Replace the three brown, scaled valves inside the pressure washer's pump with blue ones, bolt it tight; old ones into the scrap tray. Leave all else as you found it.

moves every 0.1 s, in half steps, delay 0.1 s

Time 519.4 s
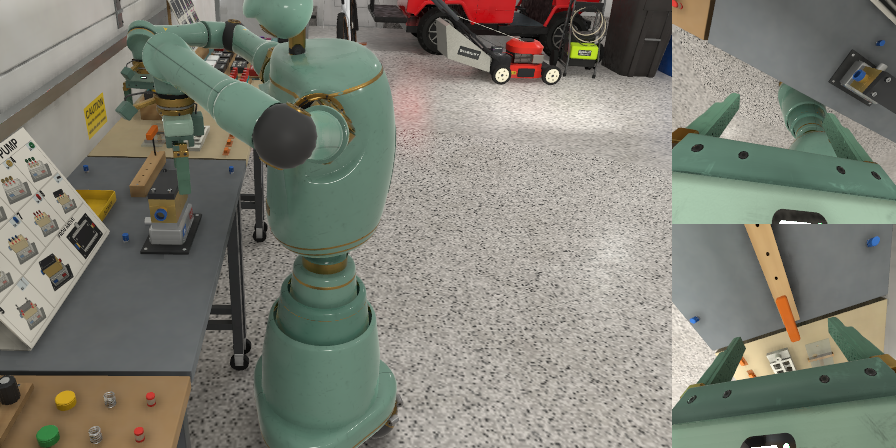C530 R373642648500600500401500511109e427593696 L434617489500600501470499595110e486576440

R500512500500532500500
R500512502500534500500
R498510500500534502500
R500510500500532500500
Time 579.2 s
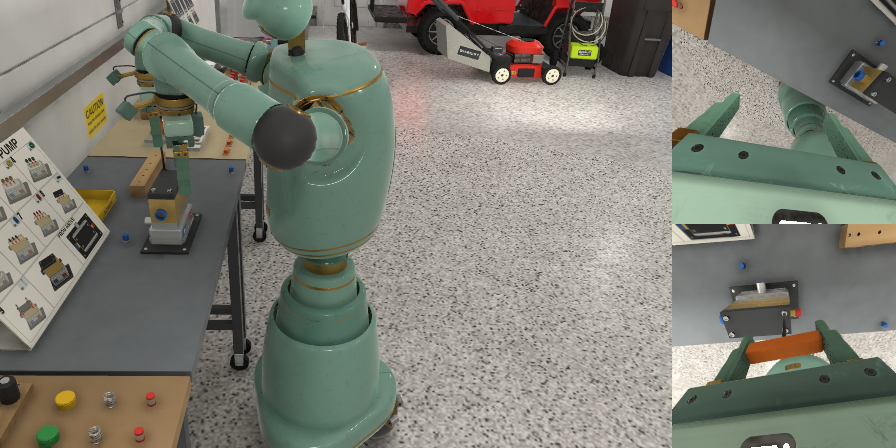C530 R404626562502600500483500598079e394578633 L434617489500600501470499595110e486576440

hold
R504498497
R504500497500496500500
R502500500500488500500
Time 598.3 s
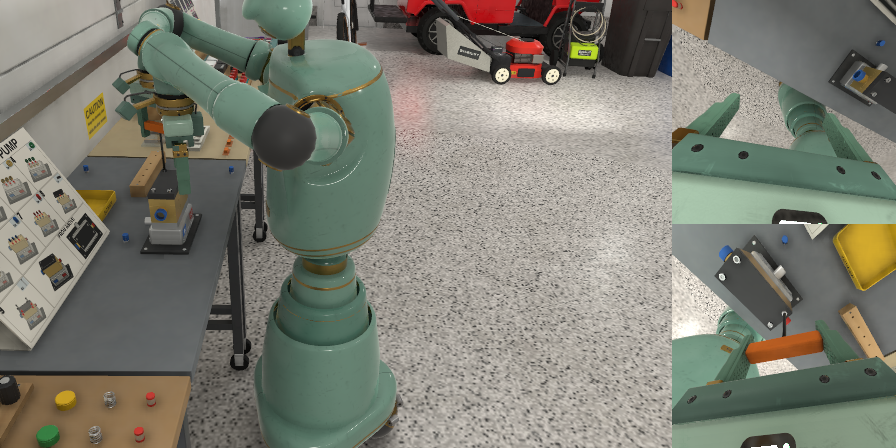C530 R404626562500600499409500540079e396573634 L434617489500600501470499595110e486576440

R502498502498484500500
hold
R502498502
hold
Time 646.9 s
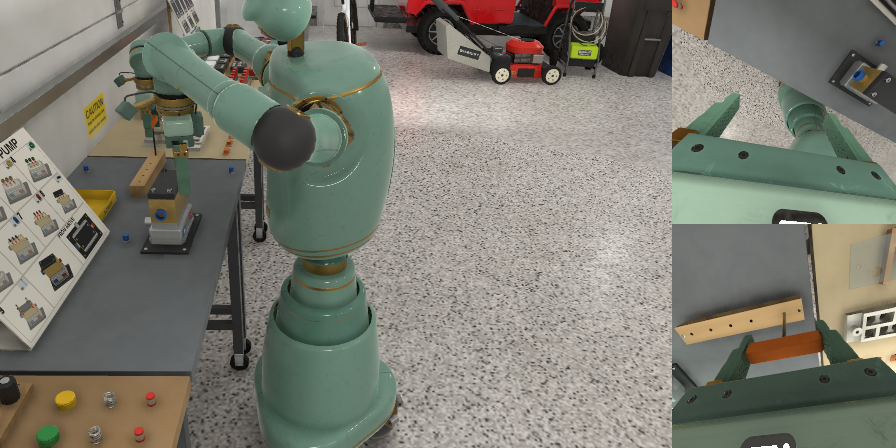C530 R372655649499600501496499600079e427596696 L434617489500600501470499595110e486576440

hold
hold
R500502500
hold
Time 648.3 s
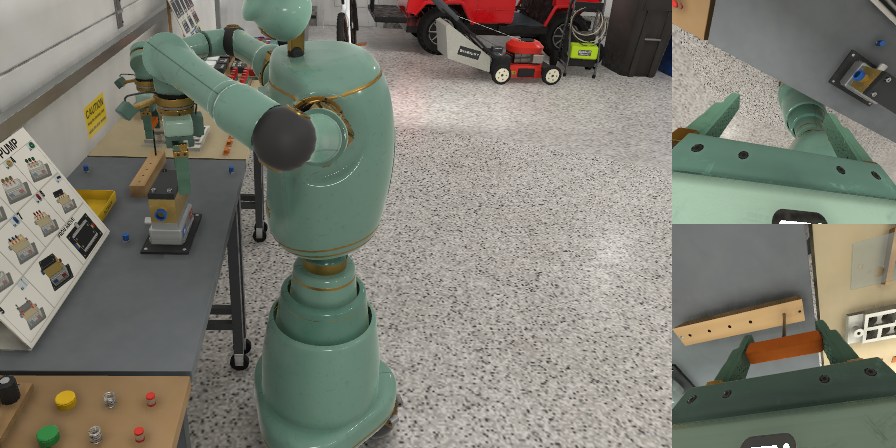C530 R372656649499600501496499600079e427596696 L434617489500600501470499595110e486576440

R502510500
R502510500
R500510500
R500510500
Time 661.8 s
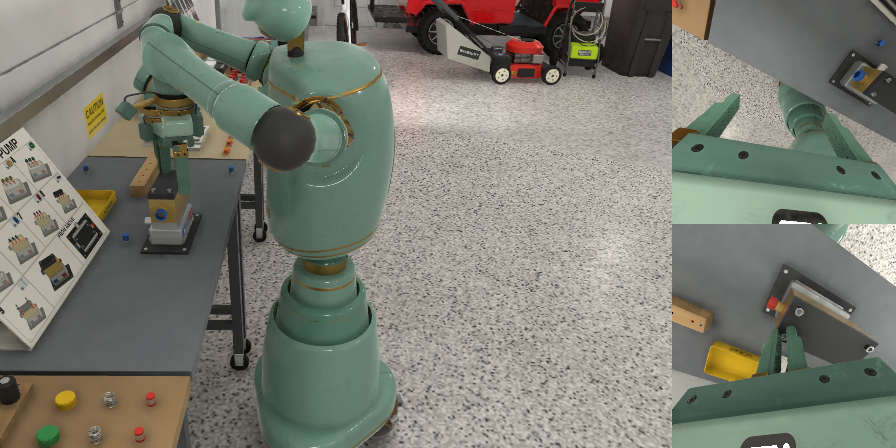C530 R404647562501600501568500427009e395574632 L434617489500600501470499595110e486577440

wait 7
R500498502
hold
hold
R502500500
hold
hold
hold
R502500500500500500507
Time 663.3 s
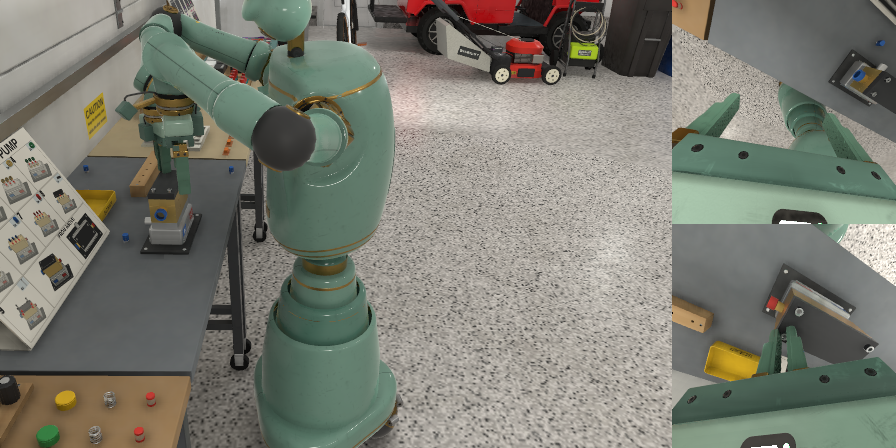C530 R404647562501600501568500426009e395574632 L434617489500600501470499595110e486577440

hold
R500498500
hold
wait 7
R502500502500512500500
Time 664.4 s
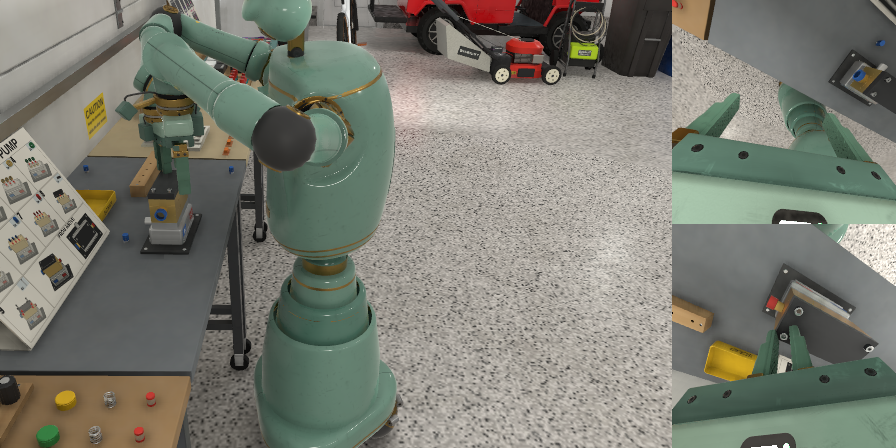C530 R404647562501600501568500426016e395574632 L434617489500600501470499595110e486577440

R500500500500536500500
R500500500500554500500
R500498500500560500500
R500498502500560500500
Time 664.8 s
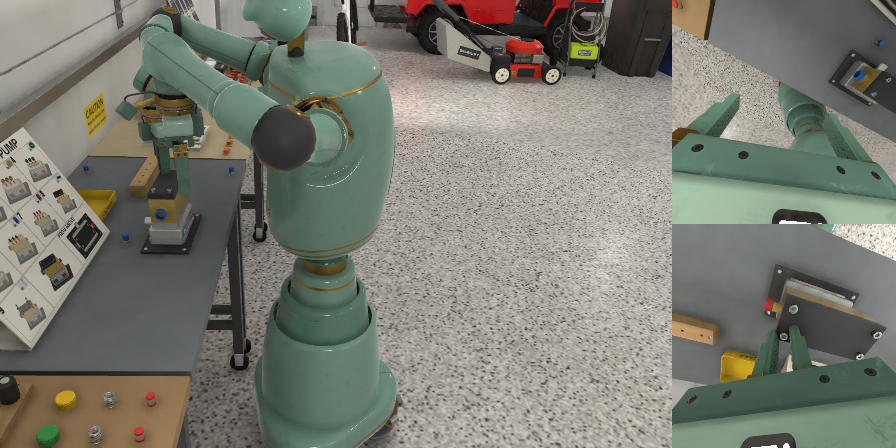C530 R404647562501600501548500412016e395575632 L434617489500600501470499595110e486577440

R500500502500560500500
R502500500500560500500
R502500500500560502500
R502500500500560502500
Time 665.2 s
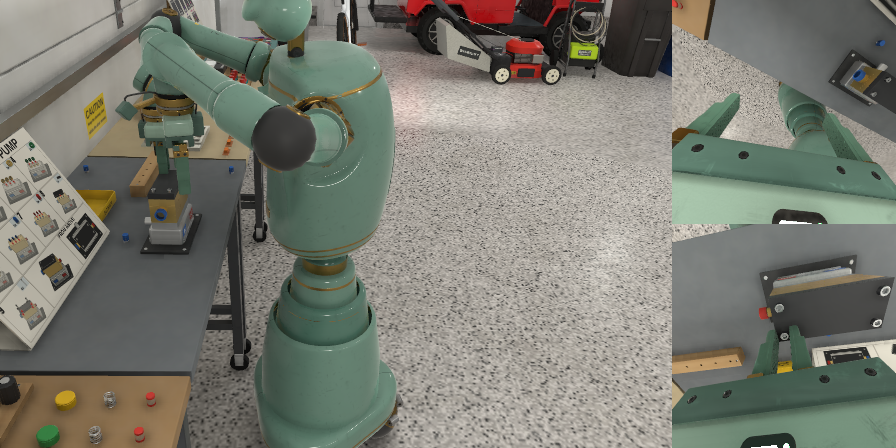C530 R404647562501600500504500400016e395576632 L434617489500600501470499595110e486577440

R500498500498560500500
R500498500498562500500
R500500502500562500500
R500500500500560500500
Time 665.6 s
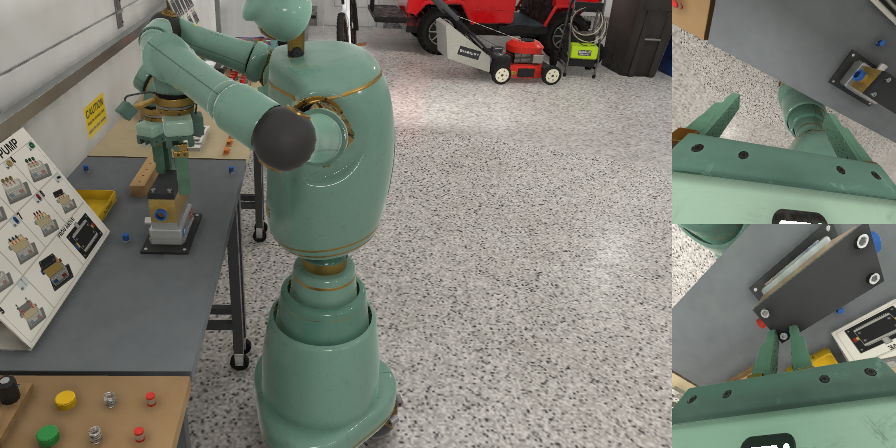C530 R404646562501600500458500409016e394578632 L434617489500600501470499595110e486577440

R500498500500560500500
R500498500500560500500
R502500500500560500500
R502500502500560500500
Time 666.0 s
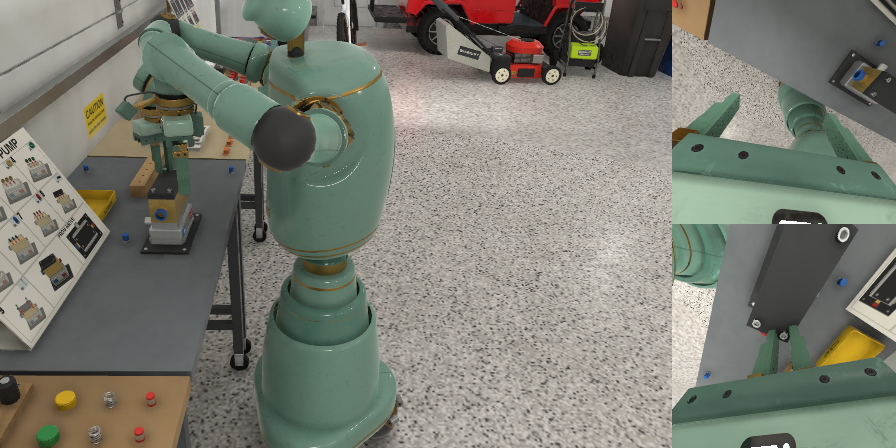C530 R404646562500600500422500437016e394579632 L434617489500600501470499595110e486577440

R502500502500560502500
R500500500498560502500
R500498500498560500500
R500498502500560500500
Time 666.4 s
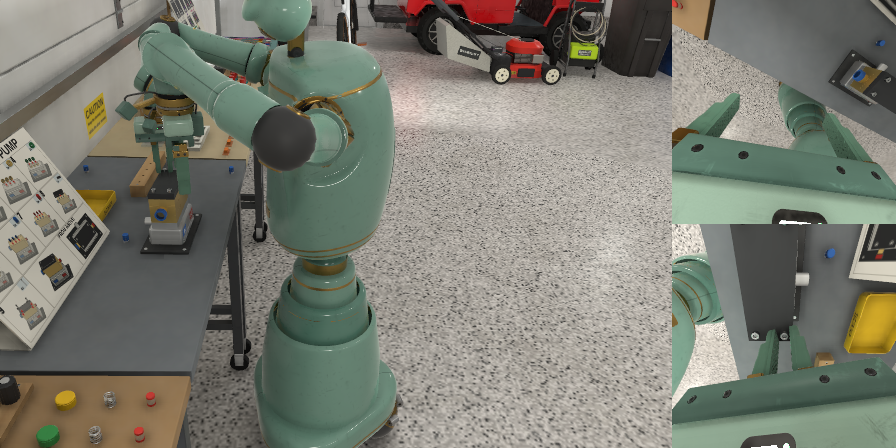C530 R404647562499600499402499479016e393581633 L434617489500600501470499595110e486577440

R500500502500560500500
R502500500500560500500
R502500500500560500500
R502500500500560500500
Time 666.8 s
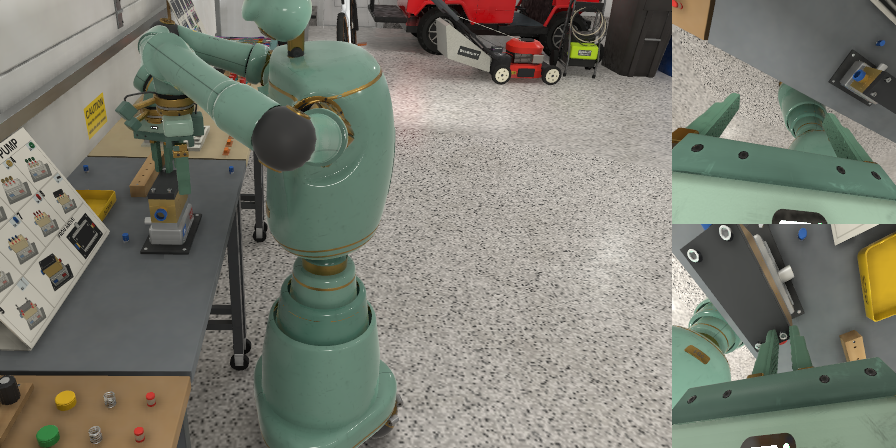C530 R404647562499600499403500525016e393583633 L434617489500600501470499595110e486577440

R500500500500562500500
R500498500500562500500
R502498500500548500500
R502500500500524502500
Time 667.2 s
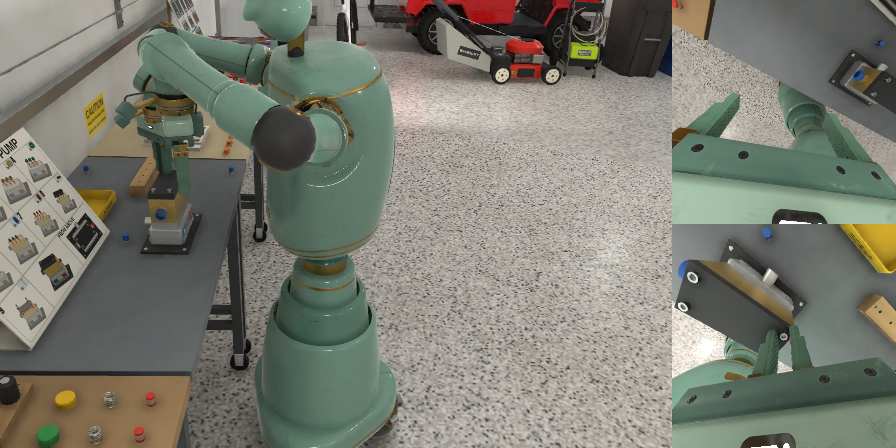C530 R404647562499600500425500566016e392585633 L434617489500600501470499595110e486577440

hold
hold
R500498502
hold
hold
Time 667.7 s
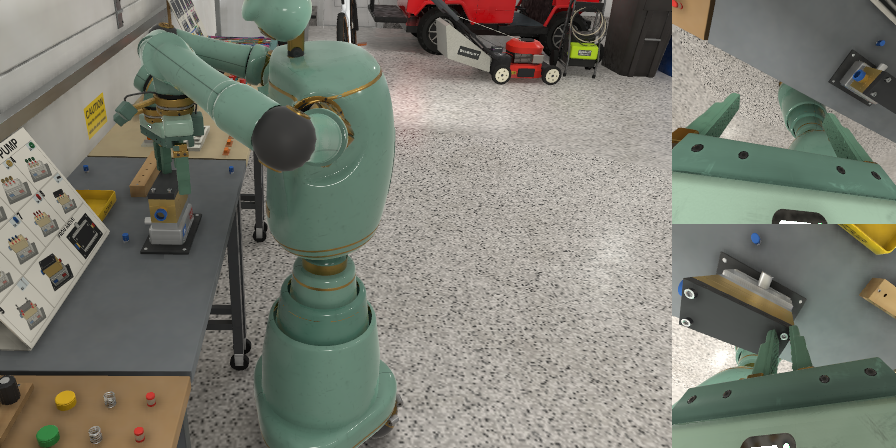C530 R404647562498600500432499574016e392586633 L434617489500600501470499595110e486577440

hold
R502500500500500500495
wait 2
R500498502500500500497
hold
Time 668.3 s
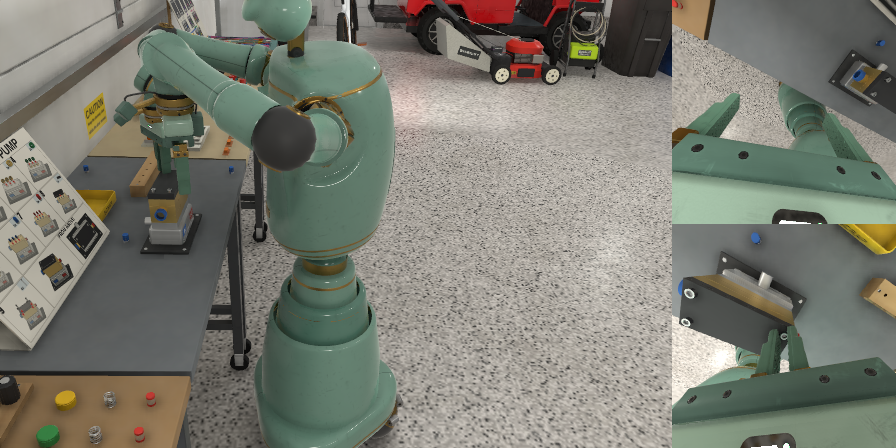C530 R404647562498600500432499574011e392586633 L434617489500600501470499595110e486577440

hold
hold
R500498500500500500497
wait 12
R500498500500484500500
R500498500500454500500
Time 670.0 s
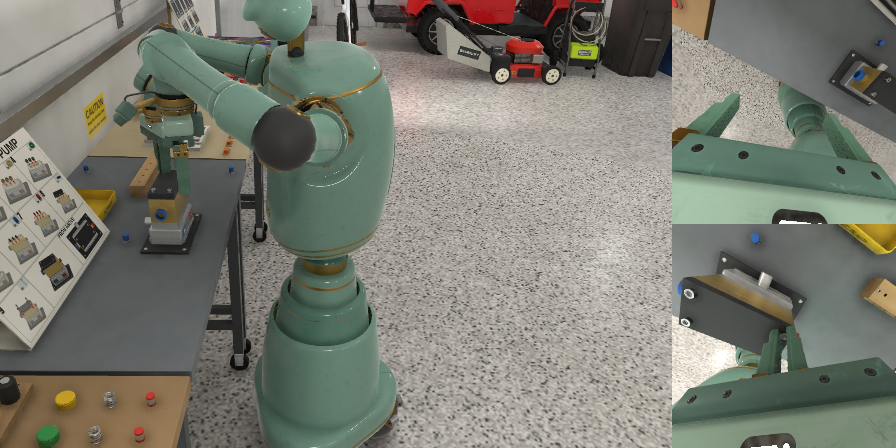C530 R404647562499600500432499574009e392586633 L434617489500600501470499595110e486577440

R500498502500430500500
R500498502500422500500
R502498502500422500500
R502498502500422500500
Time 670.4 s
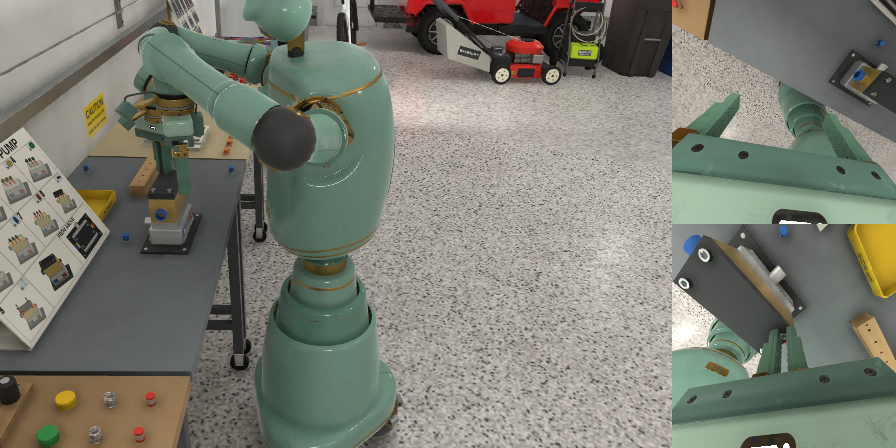C530 R404647562499600500407499536009e393583633 L434617489500600501470499595110e486577440

R502498502500422500500
R502498500500422500500
R502498500502422500500
R502498500502422500500
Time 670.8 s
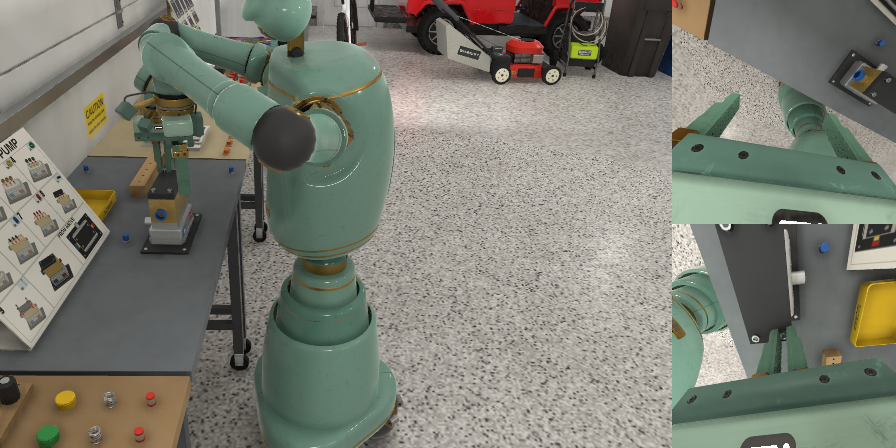C530 R404647562499600499403499477009e393581633 L434617489500600501470499595110e486577440

R502498500500422500500
R500498502500422500500
R500498502500422498500
R502498502500422500500
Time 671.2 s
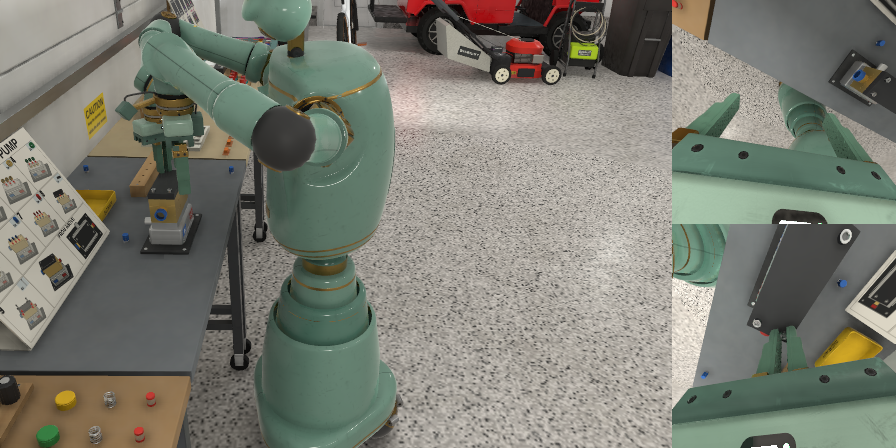C530 R404647562500600499432499426009e394578633 L434617489500600501470499595110e486577440

R502498500500422500500
R502498500502422500500
R502498500502422500500
R502498500500422500500
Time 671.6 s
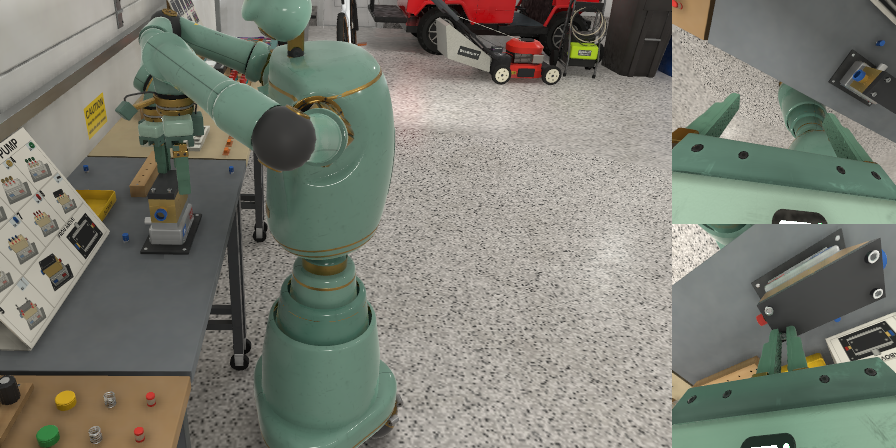C530 R404647562501600500486500401009e395576632 L434617489500600501470499595110e486577440

R502498500500422500500
R502498500500422500500
R502498500500422500500
R502498500500438500500
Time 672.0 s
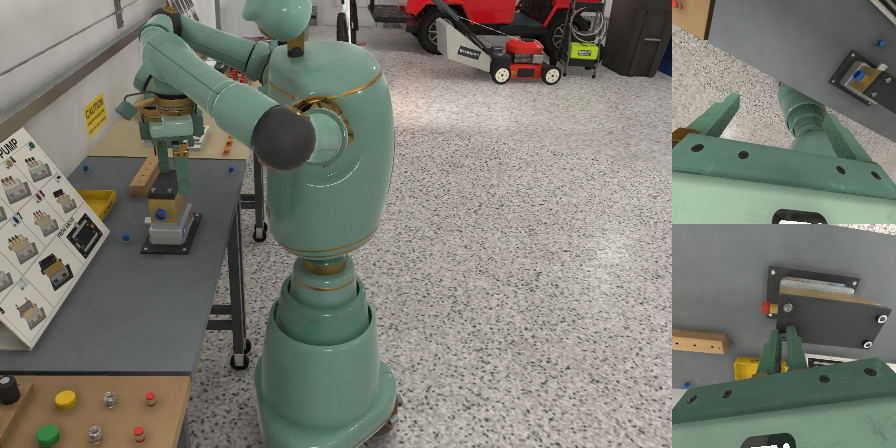C530 R404647562501600500544500410009e395575632 L434617489500600501470499595110e486577440

R502498500500468500500
hold
hold
R502498500500500500500
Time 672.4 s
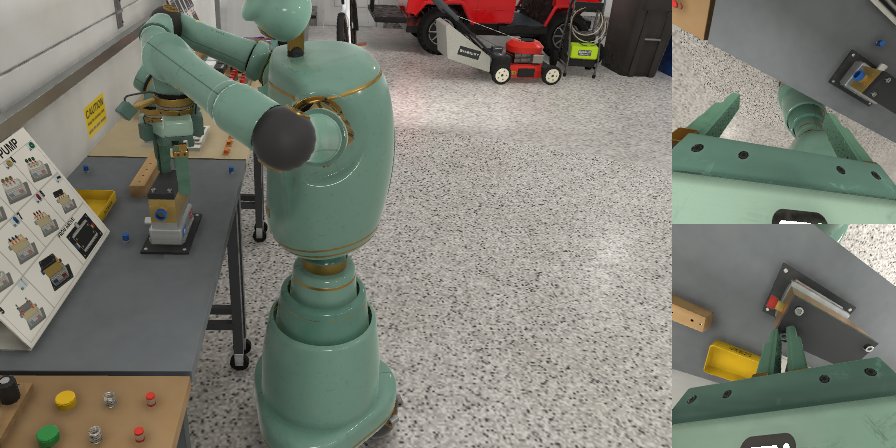C530 R404647562500600501568500427009e395574632 L434617489500600501470499595110e486577440

hold
hold
R502496500
hold
R502498500
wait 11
R502500500
hold
hold
hold
hold
R502500500500500500508
hold
hold
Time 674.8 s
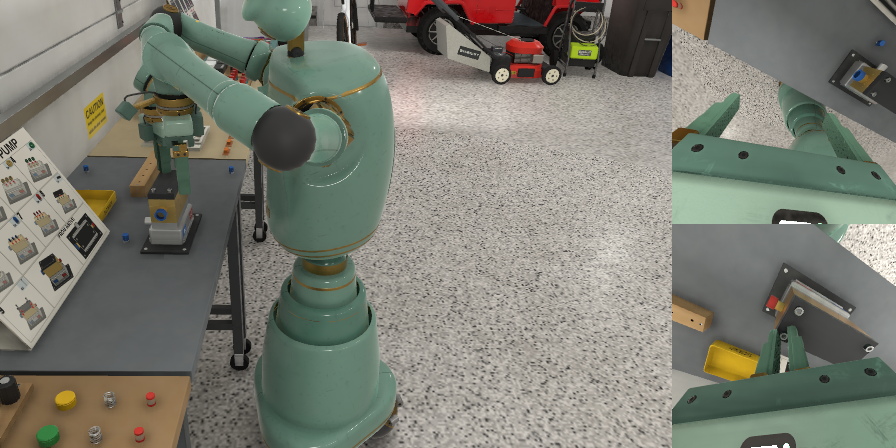C530 R404647562500600501568500427017e395574632 L434617489500600501470499595110e486577440

hold
R500498502
hold
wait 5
R500500500500512500500
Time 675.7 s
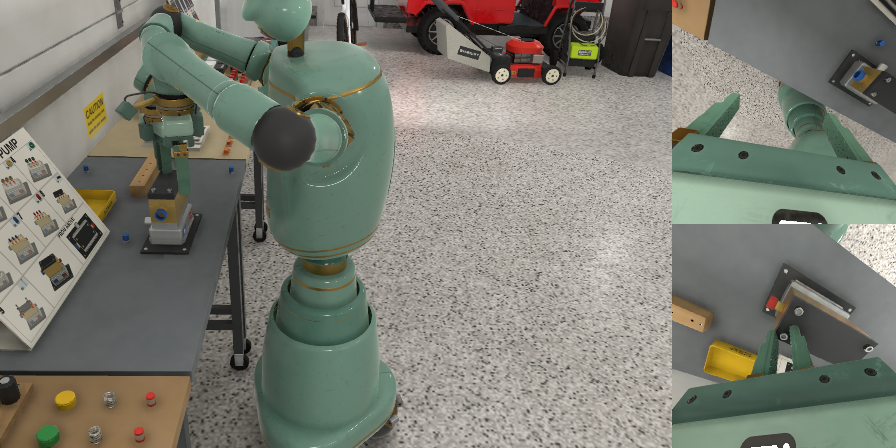C530 R404646562500600501568500427017e395574632 L434617489500600501470499595110e486577440

R500500500500536500500
R500498500500554500500
R500498500500560500500
R502500500500560500500
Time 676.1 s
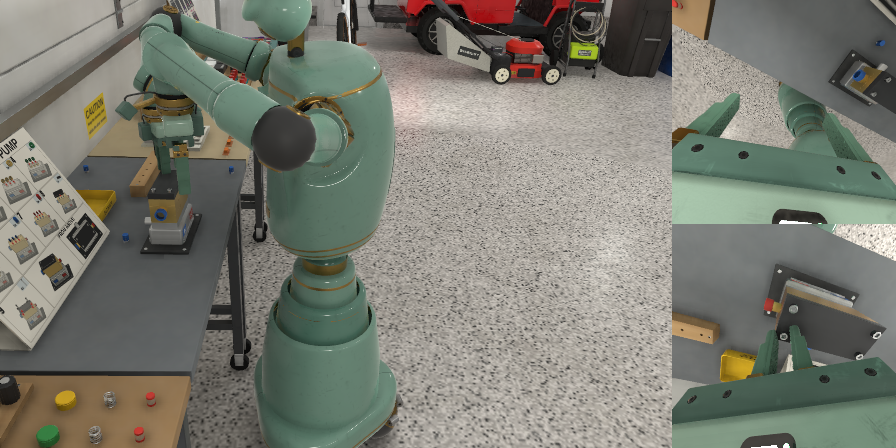C530 R404646562501600501549500413017e395575632 L434617489500600501470499595110e486577440

R502500500500560500500
R500498502500560502500
R500498502500560502500
R502500502498560500500
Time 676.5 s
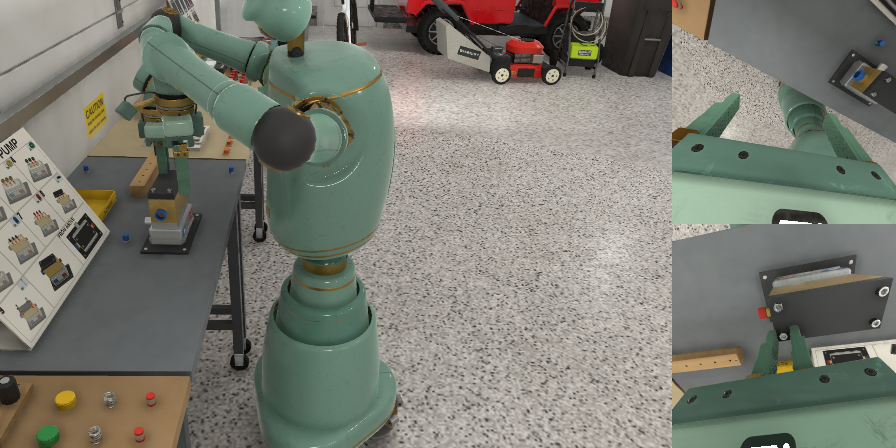C530 R404646562500600501505501400017e395576632 L434617489500600501470499595110e486577440

R500500500498562500500
R500500500500562500500
R502498500500560500500
R502498500500560500500
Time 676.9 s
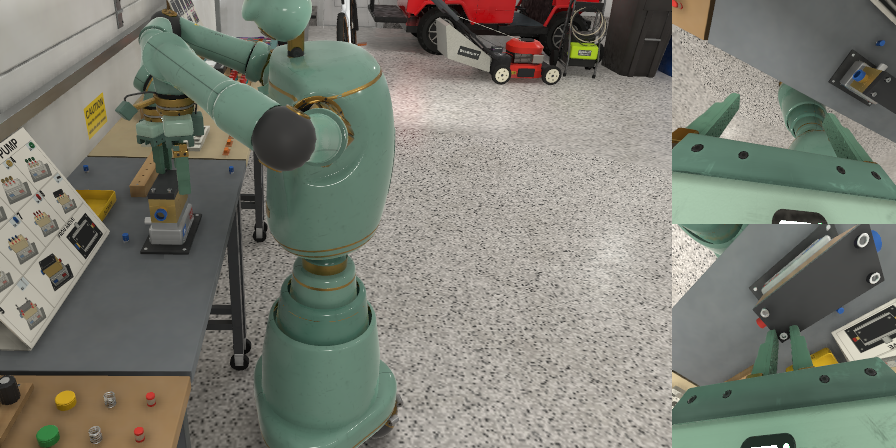C530 R404647562500600500459500409017e394577632 L434617489500600501470499595110e486577440

R500500502500560500500
R500500502500560500500
R500500500500560500500
R500498500498560502500
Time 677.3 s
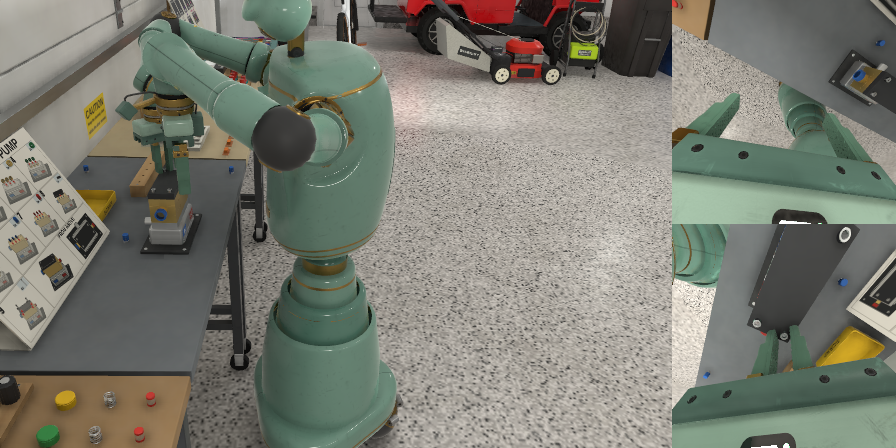C530 R404647562500600500422500437017e394579632 L434617489500600501470499595110e486577440

R502498500498560502500
R502500502500560500500
R500500502500560500500
R500500500500560500500
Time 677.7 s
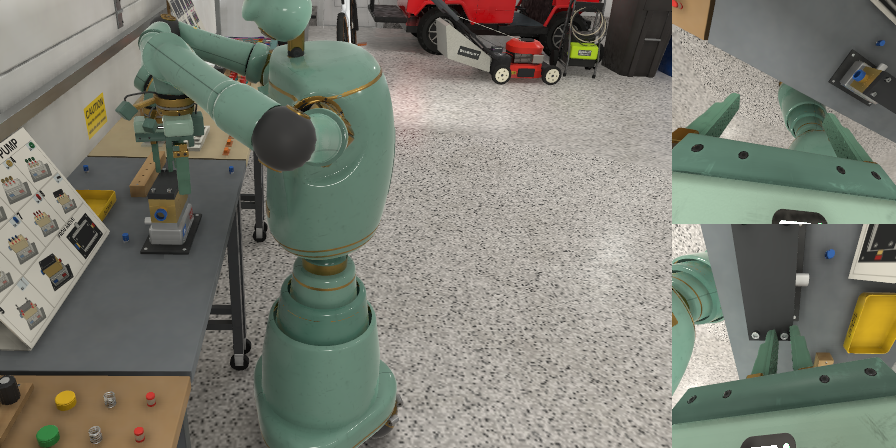C530 R404646562500600500402500478017e393580633 L434617489500600501470499595110e486577440

R502500500500560500500
R502498500500560500500
R500498500500560500500
R500500500500562500500
